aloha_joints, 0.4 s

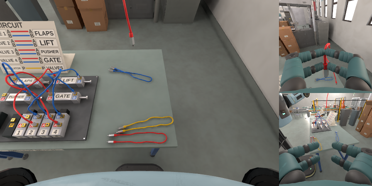R joints -16 69 37 73 142 -108 8, 370 -461 1183, 23 94 -26, 97 -23 0, 25, tips 19 -21 109, 19 21 109, -19 21 109, -19 -21 109. L joints 108 30 -31 96 62 -94 120, 484 131 1605, 89 -40 -21, -41 -91 0, 0, tips 19 6 110, 19 -8 110, -19 -11 107, -19 10 107. Torso joints 791. Base. Head 0 57. Camera 123 -2 1477, 54 0 -84, 0 -100 0
[1.893, 0.525, -0.547, 1.677, 1.078, -1.644, 2.101, 0.00, 0.019, 0.006, 0.110, 0.019, -0.008, 0.110, -0.019, -0.011, 0.107, -0.019, 0.010, 0.107, -0.283, 1.199, 0.646, 1.277, 2.478, -1.886, 0.134, 0.23, 0.019, -0.021, 0.109, 0.019, 0.021, 0.109, -0.019, 0.021, 0.109, -0.019, -0.021, 0.109, 0.791, 0.000, 0.000, 0.000, 0.000, 0.997]

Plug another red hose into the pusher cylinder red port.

[1.893, 0.526, -0.547, 1.677, 1.078, -1.644, 2.101, 0.00, 0.019, -0.005, 0.101, 0.019, 0.007, 0.097, -0.019, 0.001, 0.099, -0.019, -0.001, 0.099, -0.283, 1.199, 0.647, 1.277, 2.478, -1.886, 0.134, 0.23, 0.019, -0.021, 0.109, 0.019, 0.022, 0.109, -0.019, 0.022, 0.109, -0.019, -0.022, 0.109, 0.791, 0.000, 0.000, 0.000, -0.002, 0.996]
